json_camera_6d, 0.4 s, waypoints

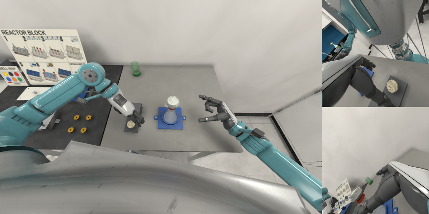R 169 2 447, -98 -16 10, 19 -84 50, 72, tips 15 -13 123, 15 104 124, 6 44 74. L -139 49 482, 0 51 86, -86 -44 27, 96, tips 15 9 124, 21 -103 125, 4 -104 126. Base. Head 11 59. Camera 538, 0 -51 -86
{"right": {"position": [0.169, 0.002, 0.447], "rotation": [-0.005, -0.511, -0.860, 0.188, -0.845, 0.501], "gripper": 0.072, "thumb": [0.015, -0.013, 0.123], "index": [0.015, 0.104, 0.124], "middle": [0.006, 0.044, 0.074]}, "left": {"position": [-0.139, 0.049, 0.482], "rotation": [-0.517, 0.736, -0.436, -0.856, -0.442, 0.268], "gripper": 0.096, "thumb": [0.015, 0.009, 0.124], "index": [0.021, -0.103, 0.125], "middle": [0.004, -0.104, 0.126]}, "base": [0.000, 0.000, 0.000], "head": [0.185, 1.033]}

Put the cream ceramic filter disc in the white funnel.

{"right": {"position": [0.170, 0.002, 0.447], "rotation": [-0.005, -0.511, -0.859, 0.189, -0.844, 0.501], "gripper": 0.071, "thumb": [0.015, -0.012, 0.123], "index": [0.015, 0.105, 0.124], "middle": [0.006, 0.043, 0.075]}, "left": {"position": [-0.152, 0.075, 0.518], "rotation": [-0.532, 0.726, -0.436, -0.847, -0.456, 0.274], "gripper": 0.096, "thumb": [0.015, 0.010, 0.124], "index": [0.021, -0.103, 0.125], "middle": [0.004, -0.104, 0.126]}, "base": [0.000, 0.000, 0.000], "head": [0.185, 1.033]}
